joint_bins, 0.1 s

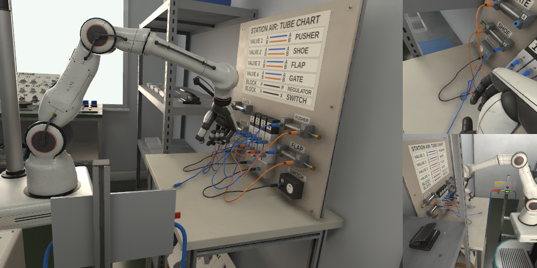R joints 18 20 89 0 82 -70, 590 -71 1005, -41 9 -91, 83 44 -33, 18, tips 24 39 154, 24 94 157, 9 62 106, -14 57 94, -30 55 85. Torso joints 463. Base. Camera 73 -988 1311, 46 85 -24, 88 -46 8

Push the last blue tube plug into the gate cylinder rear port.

128 131 129 127 135 103 33 128 128 128 128 128 128 128 128 128 128 128 128 128 128 128 128 128 128 128
